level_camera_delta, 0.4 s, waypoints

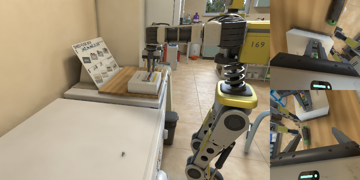R 121 301 1249, -16 77 -62, -97 0 25, 110. L 100 331 1110, 0 100 0, 97 0 -25, 18. Base. Camera 1277, 0 39 92, 100 1 0

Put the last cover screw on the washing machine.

R500500500 L500503500500500501500 B500500500
